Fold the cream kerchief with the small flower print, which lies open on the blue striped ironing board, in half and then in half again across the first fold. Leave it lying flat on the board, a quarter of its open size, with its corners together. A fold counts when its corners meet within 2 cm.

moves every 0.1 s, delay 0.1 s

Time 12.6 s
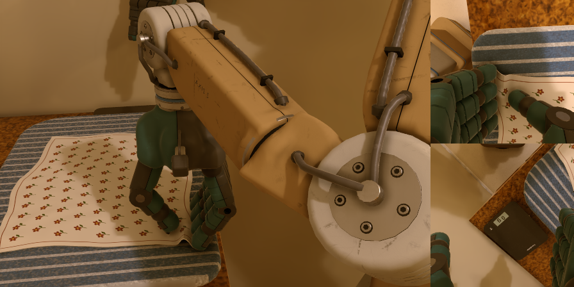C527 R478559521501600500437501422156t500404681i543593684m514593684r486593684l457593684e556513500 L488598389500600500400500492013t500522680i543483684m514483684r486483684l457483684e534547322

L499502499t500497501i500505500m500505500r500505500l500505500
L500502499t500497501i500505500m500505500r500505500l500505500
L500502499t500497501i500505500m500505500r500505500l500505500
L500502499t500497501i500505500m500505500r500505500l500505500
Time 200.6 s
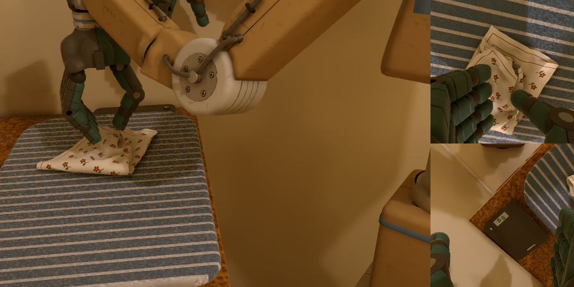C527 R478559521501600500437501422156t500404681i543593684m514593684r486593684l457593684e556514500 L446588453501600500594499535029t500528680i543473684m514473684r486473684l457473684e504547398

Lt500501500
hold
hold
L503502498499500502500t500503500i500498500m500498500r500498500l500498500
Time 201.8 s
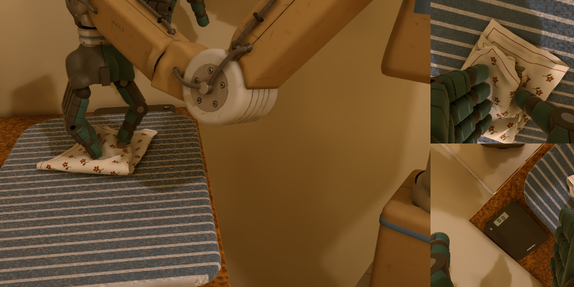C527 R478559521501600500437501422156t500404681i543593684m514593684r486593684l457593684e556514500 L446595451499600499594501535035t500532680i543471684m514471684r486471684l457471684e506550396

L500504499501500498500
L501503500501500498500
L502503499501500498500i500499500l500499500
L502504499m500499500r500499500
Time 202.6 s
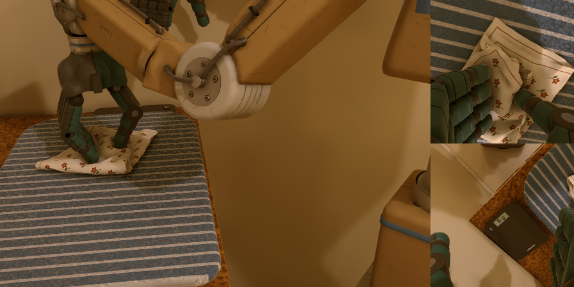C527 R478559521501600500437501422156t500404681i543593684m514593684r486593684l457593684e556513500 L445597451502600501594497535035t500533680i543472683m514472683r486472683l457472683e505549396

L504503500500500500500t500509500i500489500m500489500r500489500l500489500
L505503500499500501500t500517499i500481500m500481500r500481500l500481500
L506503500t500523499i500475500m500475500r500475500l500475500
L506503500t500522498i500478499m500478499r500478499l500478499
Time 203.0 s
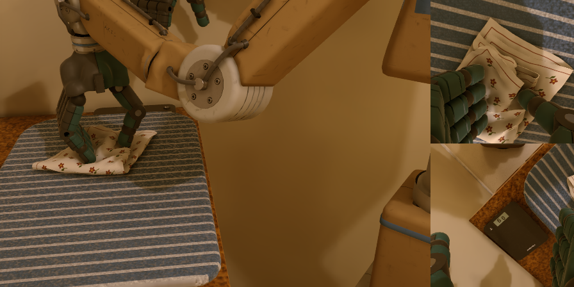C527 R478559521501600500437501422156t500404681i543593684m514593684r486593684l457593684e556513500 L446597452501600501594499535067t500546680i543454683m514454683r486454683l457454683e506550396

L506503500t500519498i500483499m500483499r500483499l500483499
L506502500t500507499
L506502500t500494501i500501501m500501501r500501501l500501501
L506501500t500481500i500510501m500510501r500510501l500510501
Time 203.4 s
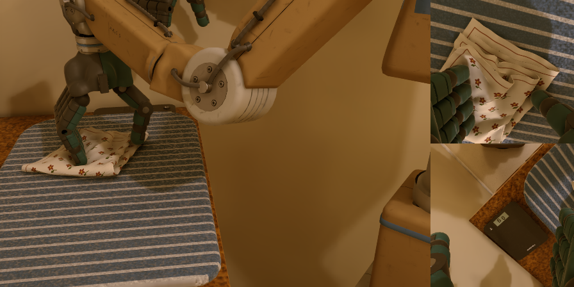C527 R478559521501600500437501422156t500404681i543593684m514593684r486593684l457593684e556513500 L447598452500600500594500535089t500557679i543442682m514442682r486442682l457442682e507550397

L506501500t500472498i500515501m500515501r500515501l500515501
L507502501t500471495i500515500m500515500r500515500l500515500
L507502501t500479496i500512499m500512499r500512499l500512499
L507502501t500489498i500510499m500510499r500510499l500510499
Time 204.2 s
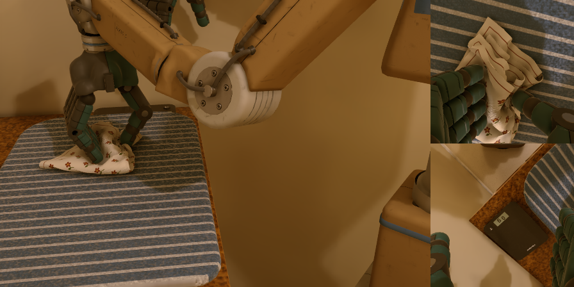C527 R478559521501600500437501422156t500404681i543593684m514593684r486593684l457593684e556513500 L449597453500600500594500535040t500530679i543464683m514464683r486464683l457464683e509552397

hold
Lt500502501
Lt500502501
L503501499501500497500t500509502i500494501m500494501r500494501l500494501
L503500499501500496500t500523502i500483501m500483501r500483501l500483501
L502499499501500495500t500531501i500476501m500476501r500476501l500476501
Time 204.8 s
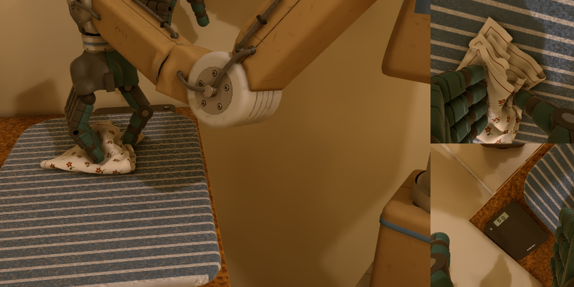C527 R478559521501600500437501422156t500404681i543593684m514593684r486593684l457593684e556513500 L449597453501600501594499535046t500534680i543463683m514463683r486463683l457463683e508551397

L501499499501500496500t500527500i500477500m500477500r500477500l500477500
L501500499501500497500t500519499i500481499m500481499r500481499l500481499
Li500487499m500487499r500487499l500487499
L503501499i500491499m500491499r500491499l500491499
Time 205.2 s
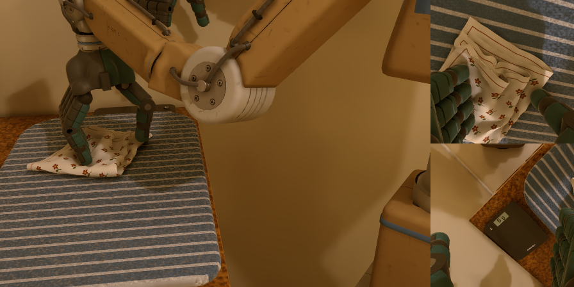C527 R478559521501600500437501422156t500404681i543593684m514593684r486593684l457593684e556513500 L449597453505600502594495535100t500562681i543436683m514436683r486436683l457436683e506550396

hold
Li500498500m500498500r500498500l500498500
Li500501500m500501500r500501500l500501500
Li500502500m500502500r500502500l500502500
Li500503500m500503500r500503500l500503500
Li500504500m500504500r500504500l500504500
Li500505501m500505501r500505501l500505501
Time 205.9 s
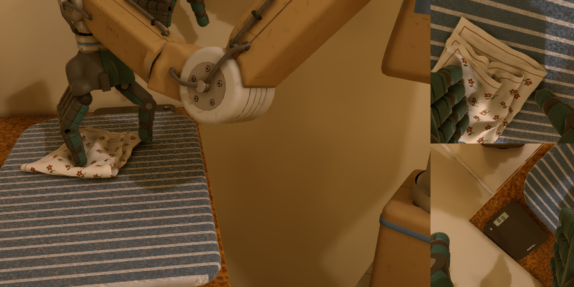C527 R478559521501600500437501422156t500404681i543593684m514593684r486593684l457593684e556513500 L449597453505600502594495535104t500564680i543434683m514434683r486434683l457434683e506550396

L503500500499500500500i500505501m500505501r500505501l500505501
Li500505501m500505501r500505501l500505501
L504500500500500499500
Li500503500m500503500r500503500l500503500
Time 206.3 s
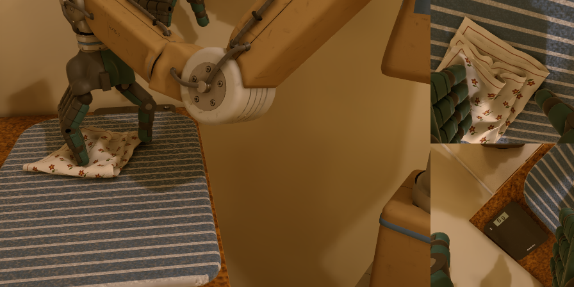C527 R478559521501600500437501422156t500404681i543593684m514593684r486593684l457593684e556514500 L449597453504600501594496535100t500564680i543438684m514438684r486438684l457438684e507550396

hold
Li500502500m500502500r500502500l500502500
hold
L503497500
L503493500
L502488500500500501500m500499500r500500501l500500501
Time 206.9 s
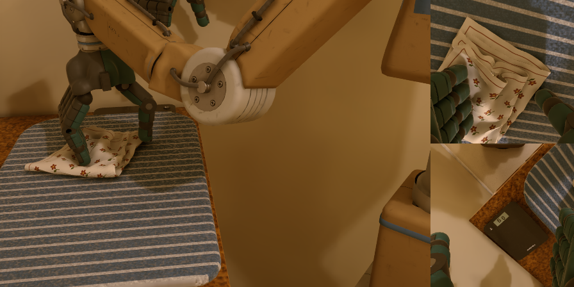C527 R478559521501600500437501422156t500404681i543593684m514593684r486593684l457593684e556514500 L449596452504600502594495535098t500564680i543440684m514440684r486440684l457440684e506550396

L501486500499500502500i500499500r500499500l500499500
L501490500499500502500r500498500l500498500
Li500499500
Li500499500m500499500
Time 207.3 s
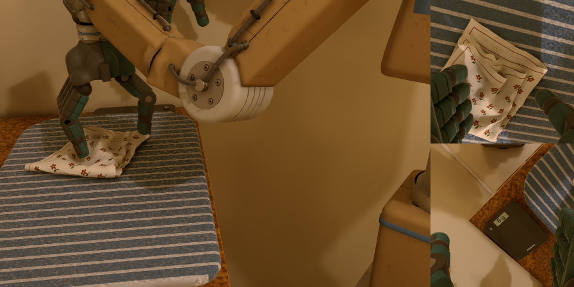C527 R478559521501600500437501422156t500404681i543593684m514593684r486593684l457593684e556514500 L449592453502600501594498535099t500564680i543440684m514440684r486440684l457440684e506550397

hold
L502497500t500497500i500503500m500503500r500503500l500503500
L501493500499500502500t500492500i500508500m500508500r500508500l500508500
L499489500499500503500t500488500i500512500m500512500r500512500l500512500
L499491501499500503500t500488500i500512500m500512500r500512500l500512500
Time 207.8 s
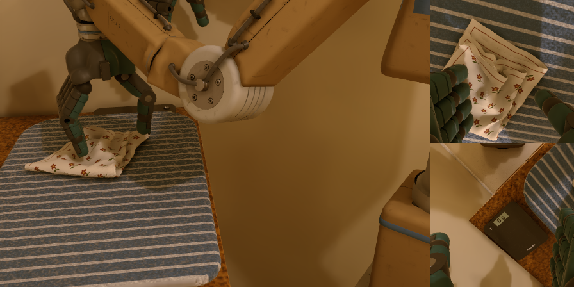C527 R478559521501600500437501422156t500404681i543593684m514593684r486593684l457593684e556514500 L448591452500600500594500535092t500561680i543443684m514443684r486443684l457443684e506550397

L498496501t500488500i500512500m500512500r500512500l500512500
L498498501500500501500t500488500i500512500m500512500r500512500l500512500
L498498500500500501500t500488500i500512500m500512500r500512500l500512500
L498498500t500488500i500512500m500512500r500512500l500512500
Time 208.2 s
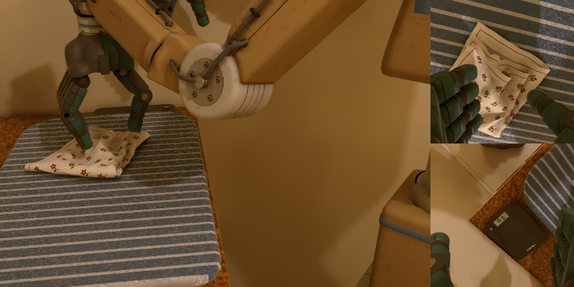C527 R478559521501600500437501422156t500404681i543593684m514593684r486593684l457593684e556514500 L447590453498600499594502535063t500547681i543459684m514459684r486459684l457459684e506549398

L498497500t500488500i500505500m500505500r500505500l500505500
L499497500t500495500i500506500m500506500r500506500l500506500
L499498500t500495500
L499498500i500502500m500502500r500502500l500502500
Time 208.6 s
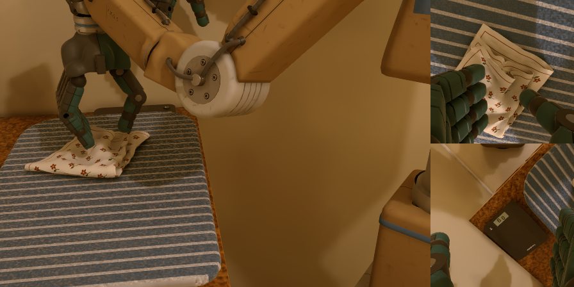C527 R478559521501600500437501422156t500404681i543593684m514593684r486593684l457593684e556514500 L445590453498600499594502535046t500539681i543467684m514467684r486467684l457467684e505548398

L498497501t500491498i500503499m500503499r500503499l500503499
L498498501t500499500i500501500m500501500r500501500l500501500
L498498500t500494498i500503499m500503499r500503499l500503499
L498498500t500500501i500500501m500500501r500500501l500500501
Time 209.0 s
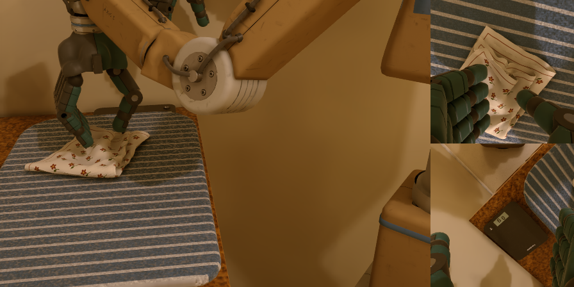C527 R478559521501600500437501422156t500404681i543593684m514593684r486593684l457593684e556514500 L444590453498600499594502535040t500535680i543469683m514469683r486469683l457469683e504547399

L499497500i500499500m500499500r500499500l500499500
L500497500i500499500m500499500r500499500l500499500
hold
hold
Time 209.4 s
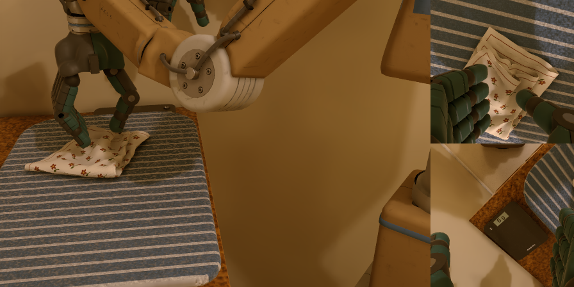C527 R478559521501600500437501422156t500404681i543593684m514593684r486593684l457593684e556514500 L443589453498600499594502535041t500535681i543469683m514469683r486469683l457469683e503547399

hold
L504503500
L505509501t500500499
L504510500500500499500
L501508499
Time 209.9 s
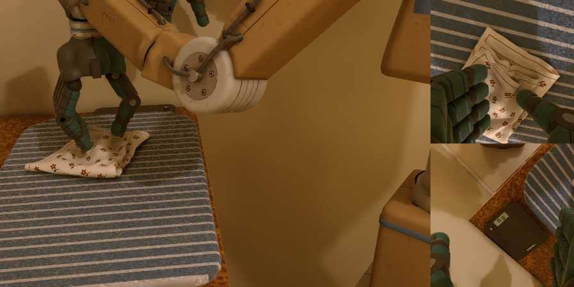C527 R478559521501600500437501422156t500404681i543593684m514593684r486593684l457593684e556514500 L443593453498600499594502535040t500535680i543469683m514469683r486469683l457469683e504548399

L499507499501500499500
L499506499501500498500
L500505499
L501503500501500499500
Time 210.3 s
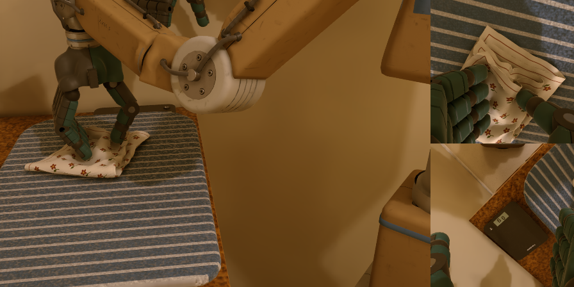C527 R478559521501600500437501422156t500404681i543593684m514593684r486593684l457593684e556514500 L442597453501600500594499535040t500535680i543469683m514469683r486469683l457469683e504547398

L502502500
L502501499
hold
hold
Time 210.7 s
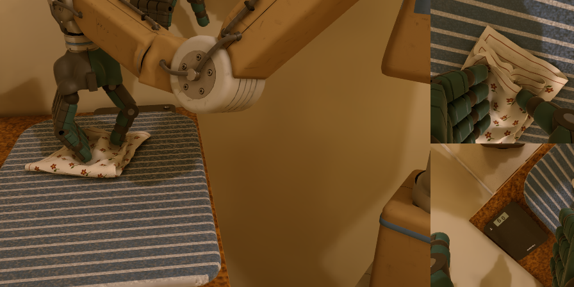C527 R478559521501600500437501422156t500404681i543593684m514593684r486593684l457593684e556514500 L442597453501600501594499535040t500535680i543469683m514469683r486469683l457469683e503547398

L504501500t500504501i500496501m500496501r500496501l500496501
L506501501499500500500t500507501i500492501m500492501r500492501l500492501
L506501501t500508501i500491501m500491501r500491501l500491501
L506501501t500507500i500492500m500492500r500492500l500492500
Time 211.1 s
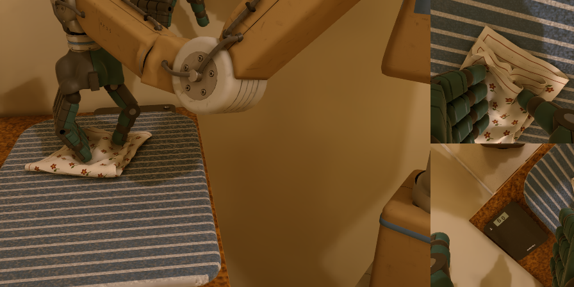C527 R478559521501600500437501422156t500404681i543593684m514593684r486593684l457593684e556514500 L443597453500600500594500535049t500538681i543464684m514464684r486464684l457464684e504547399

Lt500506500
Li500496500m500496500r500496500l500496500
Li500498500m500498500r500498500l500498500
L503501499t500498499i500501500m500501500r500501500l500501500
Lt500492499i500503500m500503500r500503500l500503500
Lt500486497i500505499m500505499r500505499l500505499
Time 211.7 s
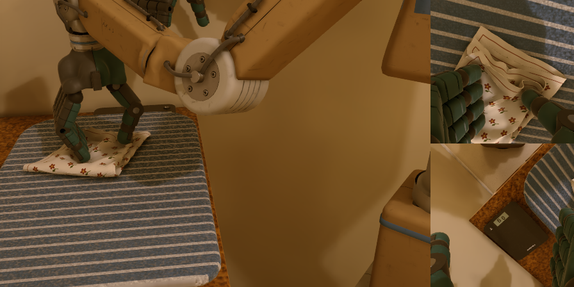C527 R478559521501600500437501422156t500404681i543593684m514593684r486593684l457593684e556513500 L444597454500600500594500535055t500541680i543461683m514461683r486461683l457461683e505548399

Lt500485497i500506499m500506499r500506499l500506499
Lt500489498i500505499m500505499r500505499l500505499
Lt500495500i500504500m500504500r500504500l500504500
Lt500500501
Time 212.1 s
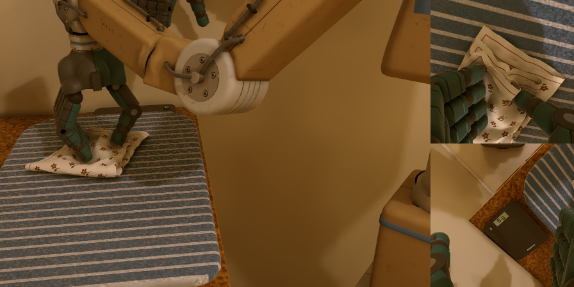C527 R478559521501600500437501422156t500404681i543593684m514593684r486593684l457593684e556514500 L443597454500600500594500535038t500529678i543466682m514466682r486466682l457466682e505548399

hold
Lt500502502
Lt500502501
Lt500502501i500501501m500501501r500501501l500501501
Lt500502501
Lt500504501i500499501m500499501r500499501l500499501
L503501499t500512501i500491501m500491501r500491501l500491501
Lt500522500i500481500m500481500r500481500l500481500
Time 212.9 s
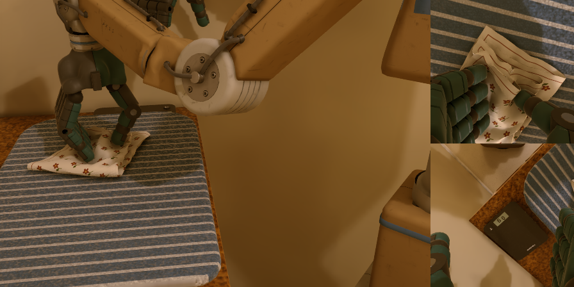C527 R478559521501600500437501422156t500404681i543593684m514593684r486593684l457593684e556514500 L444597454500600500594500535041t500533680i543467684m514467684r486467684l457467684e505548399

L504501499t500525500i500478500m500478500r500478500l500478500
L505501500t500524499i500480499m500480499r500480499l500480499
L506501500t500520499i500485499m500485499r500485499l500485499
L506501500t500517499i500489499m500489499r500489499l500489499
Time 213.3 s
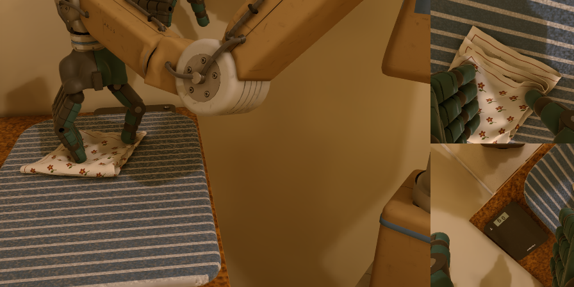C527 R478559521501600500437501422156t500404681i543593684m514593684r486593684l457593684e556513500 L444597454500600500594500535081t500553680i543446683m514446683r486446683l457446683e505548399

L506501500500500500500t500513499
L506498501t500508499i500496500m500496500r500496500l500496500
L505493501t500496501i500502501m500502501r500502501l500502501
L504488501500500499500t500484501i500507501m500507501r500507501l500507501
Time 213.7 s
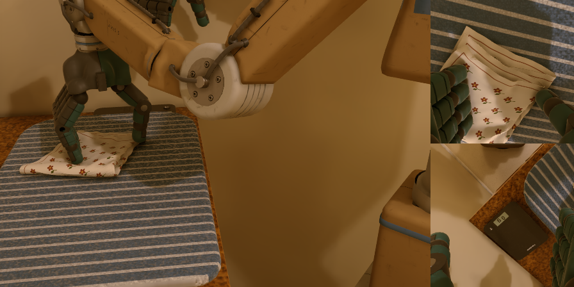C527 R478559521501600500437501422156t500404681i543593684m514593684r486593684l457593684e556514500 L446597454500600500594500535102t500566679i543438683m514438683r486438683l457438683e506549399

L504483501t500474500i500512501m500512501r500512501l500512501
L505481501t500470497i500513500m500513500r500513500l500513500
L505481501t500503500i500501500m500501500r500501500l500501500
L504483500499500501500
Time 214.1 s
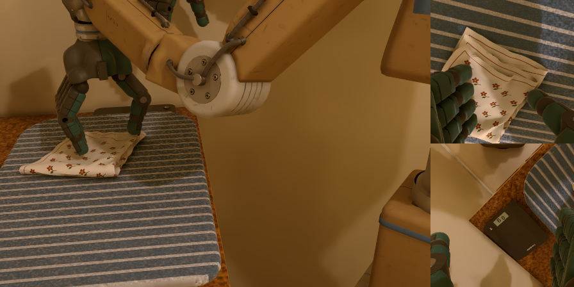C527 R478559521501600500437501422156t500404681i543593684m514593684r486593684l457593684e556514500 L447591455500600500594499535068t500544679i543450684m514450684r486450684l457450684e505548399

L504488500
L503493501i500497500m500497500r500497500l500497500
L502496500
hold
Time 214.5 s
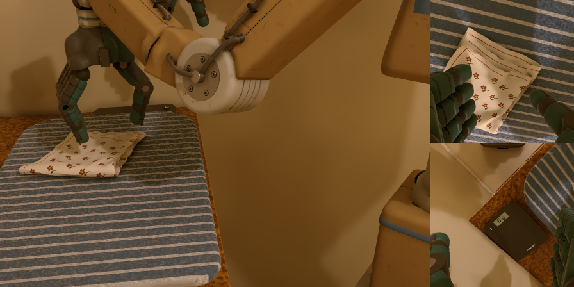C527 R478559521501600500437501422156t500404681i543593684m514593684r486593684l457593684e556514500 L448587455500600500594501535086t500557680i543445684m514445684r486445684l457445684e505548400

hold
hold
L499496505501518503500t500495500i500505500m500505500r500505500l500505500
L496495510502537506500t500489500i500511500m500511500r500511500l500511500
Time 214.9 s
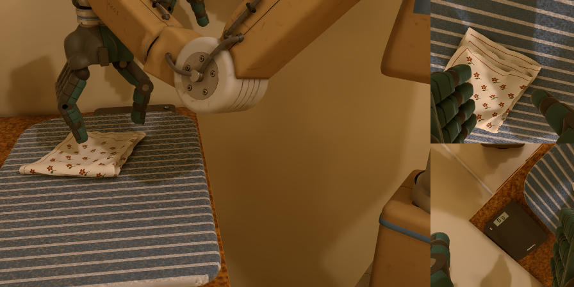C527 R478559521501600500437501422156t500404681i543593684m514593684r486593684l457593684e556514500 L447587455498600500597502525087t500558680i543446684m514446684r486446684l457446684e505548400

L495495512502544507500t500488500i500512500m500512500r500512500l500512500
L495496511502544506500t500488500i500512500m500512500r500512500l500512500
L494496510500545502500t500488500i500510500m500510500r500510500l500510500
L493497511496545499500t500494500i500503500m500503500r500503500l500503500
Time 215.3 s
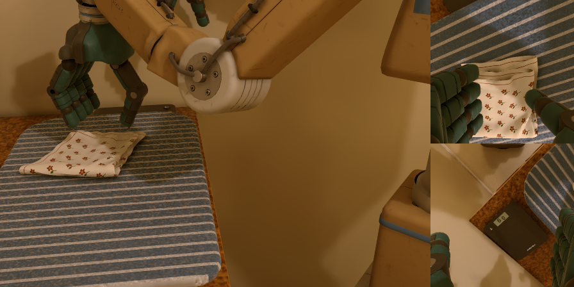C527 R478559521501600500437501422156t500404681i543593684m514593684r486593684l457593684e556514500 L444586460494600505591508459061t500546681i543459684m514459684r486459684l457459684e505547401

L493497512495544497500t500499500i500502500m500502500r500502500l500502500
L494498512495544497500t500496500i500503500m500503500r500503500l500503500
L494498511497544499500t500491498i500505499m500505499r500505499l500505499
L495499511499544500500t500498500i500502500m500502500r500502500l500502500
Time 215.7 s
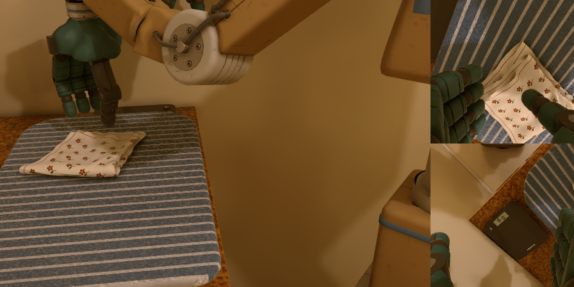C527 R478559521501600500437501422156t500404681i543593684m514593684r486593684l457593684e556514500 L440586465500600500546500411053t500541680i543463684m514463684r486463684l457463684e500539409

L496499511500545501500t500495499i500502499m500502499r500502499l500502499
L496499511501542501500t500500501i500500501m500500501r500500501l500500501
L498499507501526501500i500500501m500500501r500500501l500500501
Lt500501500i500499500m500499500r500499500l500499500
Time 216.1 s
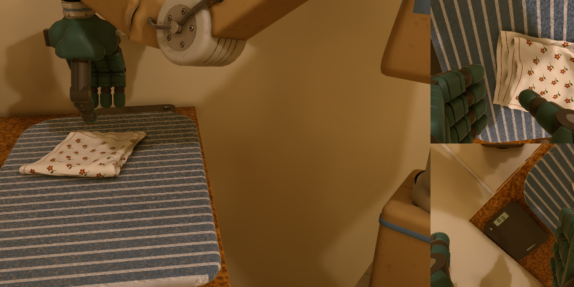C527 R478559521501600500437501422156t500404681i543593684m514593684r486593684l457593684e556514500 L437586470501600500491500400050t500539680i543464684m514464684r486464684l457464684e498535413

hold
hold
hold
L498501493499503500500t500497500i500503500m500503500r500503500l500503500
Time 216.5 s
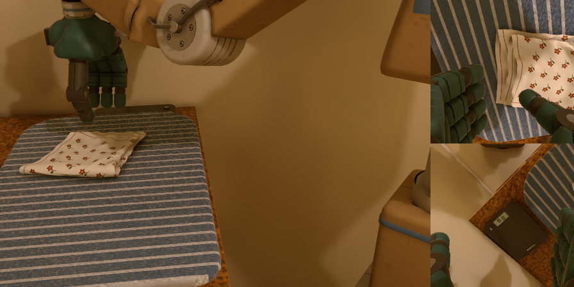C527 R478559521501600500437501422156t500404681i543593684m514593684r486593684l457593684e556514500 L437586470500600501490501400051t500539680i543463683m514463683r486463683l457463683e498535413

L495505486499506500500t500495500i500504500m500504500r500504500l500504500
L493508483499506500500i500504500m500504500r500504500l500504500
L494509485499506501500t500498500i500501500m500501500r500501500l500501500
L497511490499504501500t500492498i500503499m500503499r500503499l500503499
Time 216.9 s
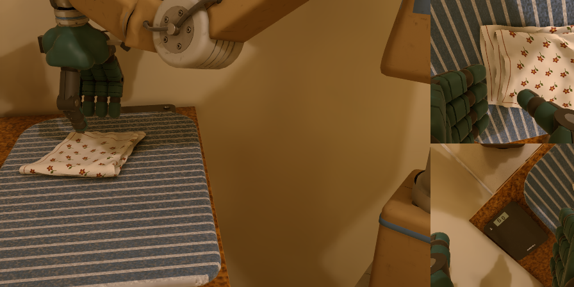C527 R478559521501600500437501422156t500404681i543593684m514593684r486593684l457593684e556514500 L433591463500600499481499402043t500536680i543467683m514467683r486467683l457467683e497536410

L500514494t500499500i500501500m500501500r500501500l500501500
L502512497t500493499i500503500m500503500r500503500l500503500
L502508499t500501501i500501501m500501501r500501501l500501501
L502504500t500497500
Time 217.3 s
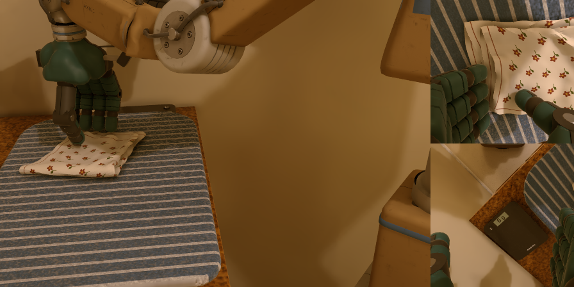C527 R478559521501600500437501422156t500404681i543593684m514593684r486593684l457593684e556514500 L433596462500600498480498402037t500532679i543469683m514469683r486469683l457469683e498537409

L502502500t500503501
L502501500
L503501500
hold
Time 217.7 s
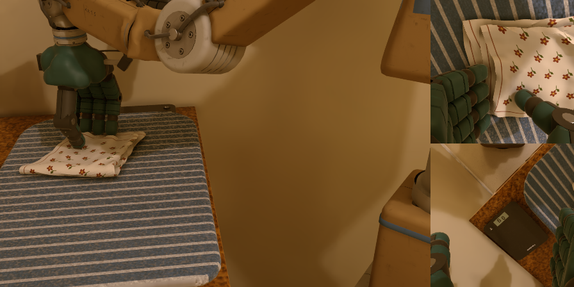C527 R478559521501600500437501422156t500404681i543593684m514593684r486593684l457593684e556514500 L433597462500600498480498402038t500533680i543469684m514469684r486469684l457469684e498537409

Lt500503501
hold
Lt500503501
Lt500499501i500503500m500503500r500503500l500503500
L502500497502500499500t500496500i500505500m500505500r500505500l500505500
L502499495503501499500i500505500m500505500r500505500l500505500
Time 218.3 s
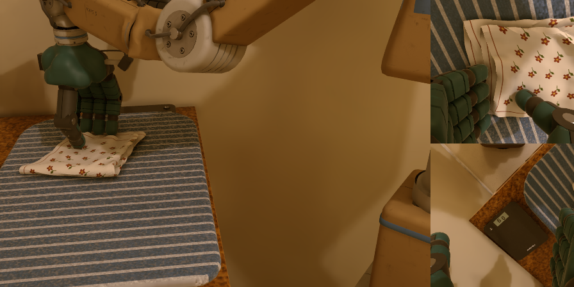C527 R478559521501600500437501422156t500404681i543593684m514593684r486593684l457593684e556514500 L433597462500600499480499402036t500533680i543471684m514471684r486471684l457471684e498537409

L502500495t500495500i500505500m500505500r500505500l500505500
L502500495t500496500i500505500m500505500r500505500l500505500
L502500496t500496500i500505500m500505500r500505500l500505500
L502500496t500496501
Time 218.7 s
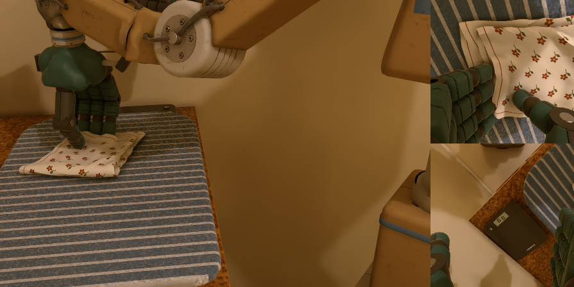C527 R478559521501600500437501422156t500404681i543593684m514593684r486593684l457593684e556514500 L433597461500600501479501402025t500527680i543477684m514477684r486477684l457477684e498538407

L502500496t500493498i500504499m500504499r500504499l500504499
L502500496t500485495i500507498m500507498r500507498l500507498
L502500497t500484494i500508497m500508497r500508497l500508497
Lt500490497i500505499m500505499r500505499l500505499
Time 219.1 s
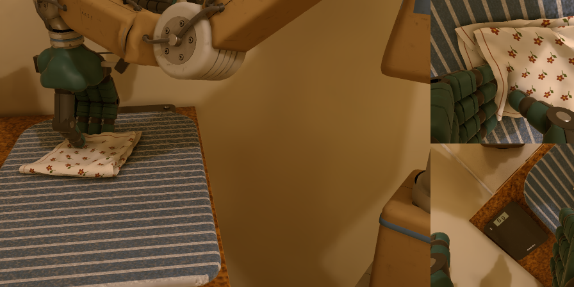C527 R478559521501600500437501422156t500404681i543593684m514593684r486593684l457593684e556514500 L433598460500600501479501402009t500518677i543483682m514483682r486483682l457483682e498538406

Lt500497500i500502500m500502500r500502500l500502500
Lt500503502i500499501m500499501r500499501l500499501
Lt500505503
Lt500505503i500499501m500499501r500499501l500499501
Lt500505502
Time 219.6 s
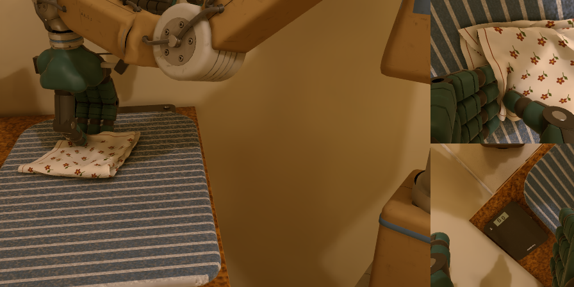C527 R478559521501600500437501422156t500404681i543593684m514593684r486593684l457593684e556514500 L433598459500600501480501402007t500517678i543484683m514484683r486484683l457484683e498538406

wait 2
Lt500503501
Lt500501501i500501500m500501500r500501500l500501500
Lt500493498i500504499m500504499r500504499l500504499
Lt500485494i500507498m500507498r500507498l500507498
Lt500481491i500509497m500509497r500509497l500509497
Lt500483492i500508497m500508497r500508497l500508497
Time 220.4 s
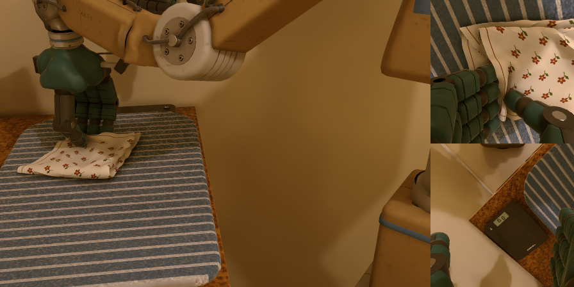C527 R478559521501600500437501422156t500404681i543593684m514593684r486593684l457593684e556514500 L433598459500600501480501402000t500511676i543488682m514488682r486488682l457488682e498538406

Li500507498m500507498r500507498l500507498
hold
hold
Lt500486494
hold
Li500507497m500507497r500507497l500507497
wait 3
L502496500
L502493500500501500500
